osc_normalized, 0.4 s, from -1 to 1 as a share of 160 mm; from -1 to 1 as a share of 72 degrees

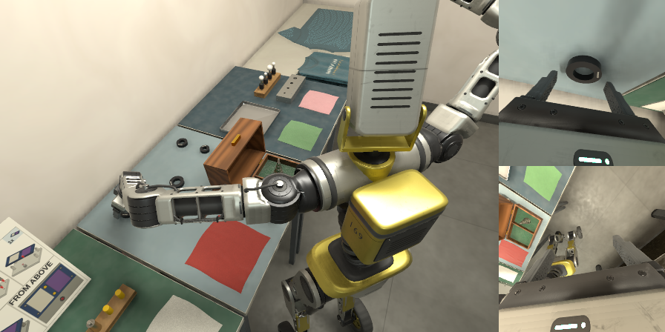R 351 -305 468, 0 0 -100, 0 -100 0, 110. L 471 640 35, 35 36 -86, -72 70 0, 88. Base. Camera -318 402 910, 65 -21 -73, -37 -93 -6

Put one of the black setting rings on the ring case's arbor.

[0.000, 0.000, 0.000, 0.000, 0.000, 0.000, -1.00, 0.004, 0.006, -0.057, 0.000, 0.000, 0.000, -0.60, 0.000, 0.000, 0.000]
